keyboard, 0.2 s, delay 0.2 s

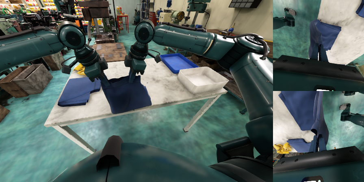R -29 268 360, -27 96 3, 26 11 -96, 6. L -138 267 332, 22 96 16, -25 -11 96, 5. Base. Head -12 44. Camera 511, 0 69 72, 100 0 0

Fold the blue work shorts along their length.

R> a4 f6 w26 k3 l1 x6 L> a5 f7 w26 k3 l1 x5
